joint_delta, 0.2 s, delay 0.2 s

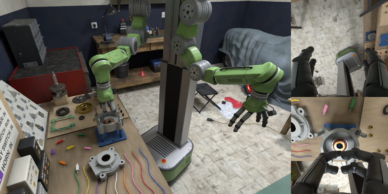R joints -29 17 55 23 141 118 -83, 542 62 139, 0 0 -100, -30 -95 0, 0, tips 0 1 146, 18 11 108, -18 11 108, -18 -11 108. L joints 85 -18 54 75 58 -145 121, 114 573 127, 0 0 -100, 85 -53 0, 126, tips 18 74 147, 18 -74 147, -18 -74 147, -18 74 147. Torso joints 770. Base. Camera 864 680 645, -58 -62 -52, -73 69 -1

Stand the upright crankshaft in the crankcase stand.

R498516436508532439534500t500500500i500500500m500500500r500500500 B500500500
